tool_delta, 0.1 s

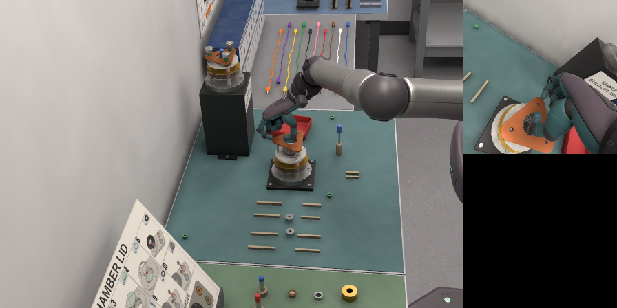R 42 1057 1464, 2 100 -9, -97 4 23, 17, tips 17 25 107, 17 68 108, 6 45 63, -10 43 56, -22 42 51. Base. Camera 1180, -5 60 80, 100 8 0

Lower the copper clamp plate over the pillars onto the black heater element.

R500500500500501500485t502517492i503485493m500500500r500500500l500500500 B500500500
